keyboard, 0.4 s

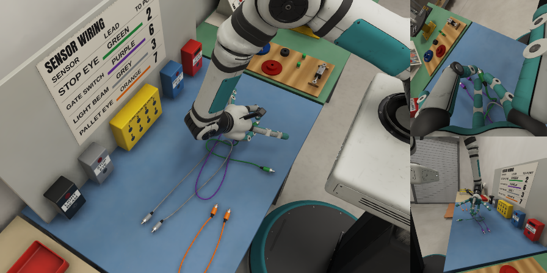R 143 847 650, 63 61 48, -48 79 -38, 18, tips 0 -16 146, 113 -37 129, 11 13 147, -11 13 147, -113 -37 129. Base. Camera 958, -1 82 58, 100 1 0

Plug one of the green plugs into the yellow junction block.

> a23 w12 i1 q13 x15 middle -2 0 0 ring 1 -1 0
